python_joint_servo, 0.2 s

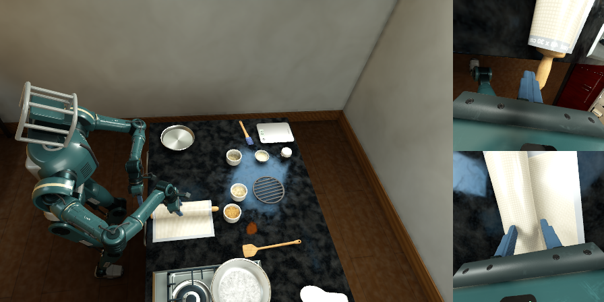R joints 91 43 -98 99 -105 73 -121, 538 -189 70, 30 0 -95, 1 -100 0, 46. L joints 63 14 -83 111 57 -66 97, 345 -133 38, 10 -56 -82, 1 -82 57, 0. Torso joints 427. Base. Camera 554 -949 1452, 15 62 -77, 99 -14 8
right.servo_j([1.594, 0.746, -1.710, 1.720, -1.837, 1.278, -2.119])
right.gripper.move(0.046)
left.servo_j([1.106, 0.236, -1.444, 1.933, 1.002, -1.144, 1.690])
left.gripper.move(0.000)
torso.move(0.427)
base.move(0.000, 0.000, 0.000)

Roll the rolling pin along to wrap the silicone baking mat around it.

right.servo_j([1.594, 0.799, -1.712, 1.722, -1.830, 1.269, -2.170])
right.gripper.move(0.045)
left.servo_j([1.119, 0.187, -1.457, 1.890, 0.998, -1.136, 1.706])
